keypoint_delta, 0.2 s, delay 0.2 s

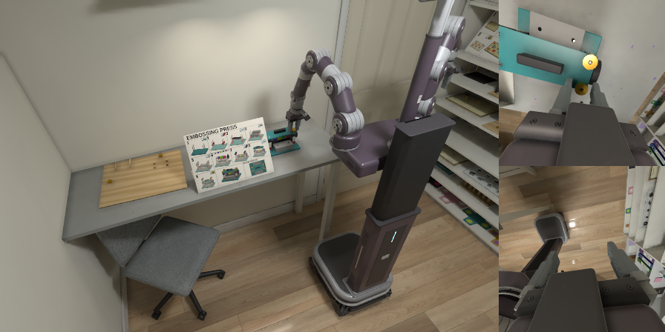R 943 765 1476, 0 100 0, 94 0 34, 94. L 204 974 1465, -5 99 11, 91 0 42, 37. Base. Camera 1094, -3 65 76, 100 5 0

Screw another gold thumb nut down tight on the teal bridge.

R500500500500500499500500499 L495500512510502475511502475 B500500500
